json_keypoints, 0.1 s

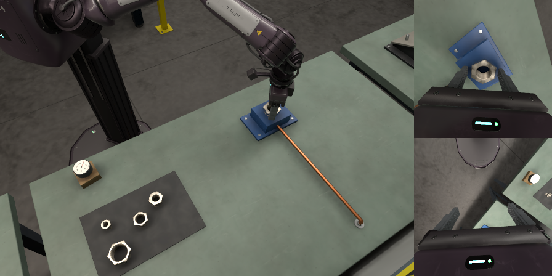R 375 24 1197, 0 0 -100, 0 100 0, 110. L -44 779 921, 0 0 -100, -98 -19 0, 68. Base. Camera 598 789 1642, -52 -20 -83, -35 94 0
{"right": {"points": [375.2, 24.3, 1316.9, 375.0, -40.9, 1197.0, 375.0, 89.1, 1196.8]}, "left": {"points": [-43.7, 779.6, 1041.0, -87.2, 771.2, 921.2, -1.1, 787.7, 920.8]}, "base": [0.0, 0.0, 0.000]}

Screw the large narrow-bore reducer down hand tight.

{"right": {"points": [375.0, 24.0, 1317.0, 375.0, -41.1, 1197.0, 375.0, 88.9, 1196.9]}, "left": {"points": [-43.7, 779.7, 1041.1, -67.7, 774.9, 921.2, -20.9, 783.9, 921.0]}, "base": [0.0, 0.1, 0.000]}
